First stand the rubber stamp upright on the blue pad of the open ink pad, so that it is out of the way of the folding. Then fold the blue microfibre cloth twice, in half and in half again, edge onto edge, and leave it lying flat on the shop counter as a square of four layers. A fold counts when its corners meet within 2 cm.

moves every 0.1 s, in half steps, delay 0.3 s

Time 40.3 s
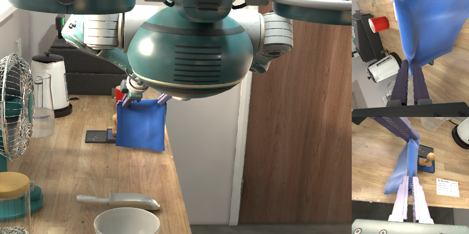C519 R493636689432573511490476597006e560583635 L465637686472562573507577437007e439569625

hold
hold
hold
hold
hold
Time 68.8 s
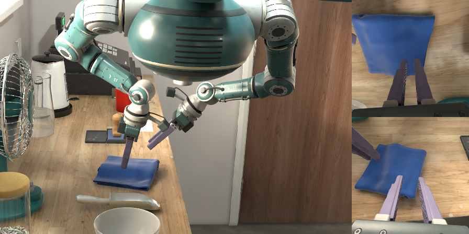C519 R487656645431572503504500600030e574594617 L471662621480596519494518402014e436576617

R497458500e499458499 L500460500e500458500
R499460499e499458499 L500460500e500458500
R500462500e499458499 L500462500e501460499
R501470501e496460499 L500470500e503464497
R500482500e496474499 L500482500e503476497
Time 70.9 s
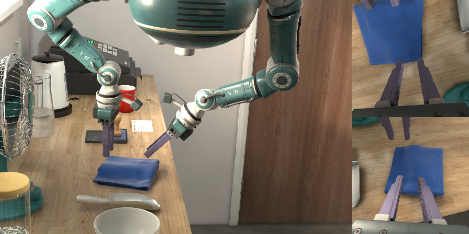C519 R487659622434574512519500598030e569587596 L458658621500599510482510402028e422558605

R493530482 L496536501e516524493
R497516489 L499520501
hold
hold
hold
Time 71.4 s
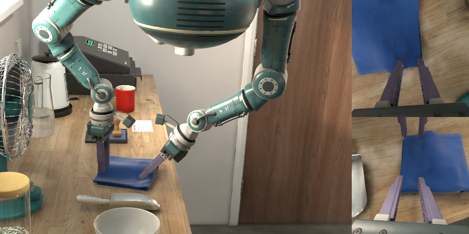C519 R485669615437576515523500597030e562588590 L456669621502600508477509403028e425564604

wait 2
R499516501 L500518500
R500530503500498500500 L500534500499498501500
R500528503 L499532499490498501500
R503518503500498500470 L500522500483500503469
R500510500500500500500 L500512503489500503500
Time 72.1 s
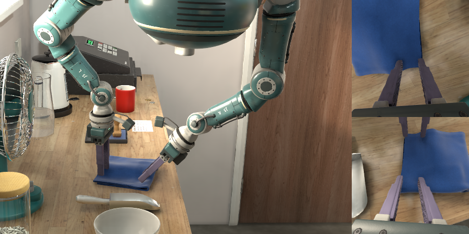C519 R484671615437577515523500597030e561588591 L456671622502600509477509403031e427565604

R501508501
hold
hold
hold
hold
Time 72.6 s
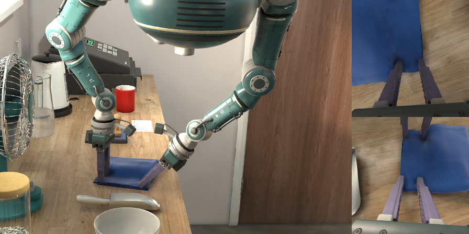C519 R484675616437576515522500597016e556587595 L456676622500600501478501403024e433567607

L500504494
hold
hold
R503492497 L500490497
R503478500 L501476499
R501458504499500499500e538506473 L503458503
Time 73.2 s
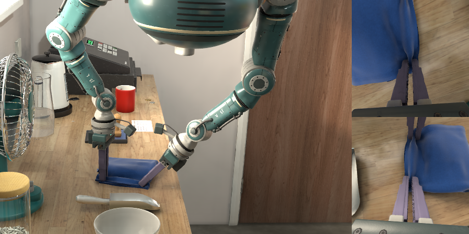C519 R484675616436576515522500597006e556587595 L456676622500600501478501402006e433567607

R503442511497500500500e544502479 L503442508497500500500
R506434517493500501500 L503434511496498501500
R506432520487498504500 L504432513493498501500
R507436518480496506500 L506436514492496503500
R507442516477494506500 L506444514489496503500
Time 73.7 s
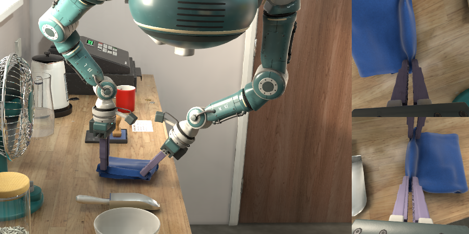C519 R485665617437577513522501598006e563588590 L456666623500600500478500402006e428562608

R507452513479496504500 L506452509490496501500
R506462511482496504500 L506462506492498500500
R503478506487498501500 L503478503494498503500
hold
R499498499499500501500 L500500500
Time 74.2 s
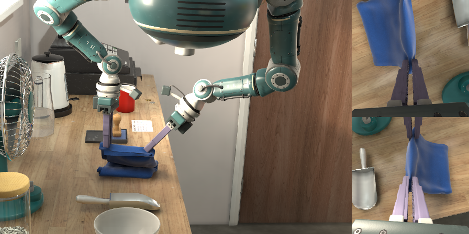C519 R487650621434575497518520596005e573584601 L458650626499600492481492402006e424551612

R500500500
hold
hold
R504480504490498501500 L503480503494498500500
R506458509477496503500 L506456503492496500500
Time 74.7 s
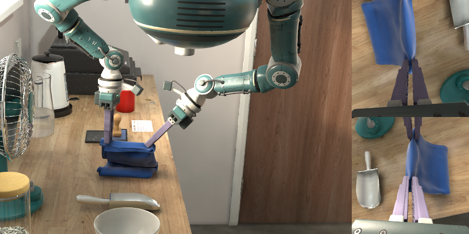C519 R487648622434575495517522596005e573584602 L458649627498600491482491402006e425551613

R508438511470494504500 L507436504490494501500
R510426504469492506500 L508428497489494503500
R511418500467490504500 L510420493487492501500
R511418494467490504500 L510420487487492501500
R511418489466490505500 L511418480487490501500
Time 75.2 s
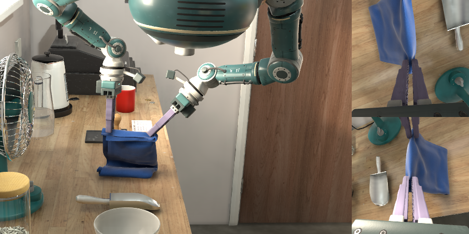C519 R488636623432570479513540591005e575580608 L460637627498599485486485402006e423544614

R513422485466490503500 L511422475487490501500
R511426483467490501500 L509426472490490501500
R510432482470490501500 L509432472490490501500
R510442482475490503500 L509442472492492500500
R510450482479492501500 L509452475493494501500
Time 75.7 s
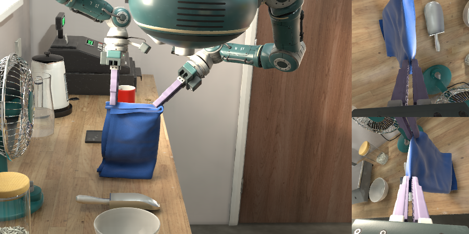C519 R491617621433560457506562578005e577576615 L462618623499597477494477403006e420536613

R506460483483494500500 L506462477494494500500
R504470487486494500500 L504470482494494500500
R503484492 L501482490
hold
hold
